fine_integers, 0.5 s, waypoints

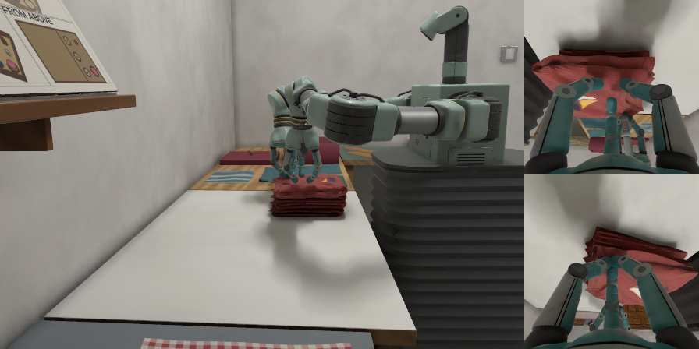R 493 -87 92, -6 26 -96, -95 27 13, 0, tips 0 -8 148, 7 1 148, -7 5 149. L 450 67 117, 0 -26 -96, 86 49 -14, 28, tips 0 22 146, 19 -11 146, -19 -11 146. Base. Camera 494 1299 368, 5 -98 -20, -100 -5 -2
49326,-8743,9201,-17987,24179,3739,19,0,-776,14765,721,150,14759,-745,532,14884,45031,6686,11663,14916,25952,-3501,2766,0,2177,14637,1897,-1071,14644,-1898,-1099,14628,0,0,0

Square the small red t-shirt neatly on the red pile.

49386,-9141,9025,-18011,24208,3622,3393,0,1762,13085,-2368,-1376,12281,2598,-1482,12099,45039,6680,11657,14919,25957,-3504,2800,0,2187,14637,1954,-1071,14640,-1905,-1113,14623,11,1,0
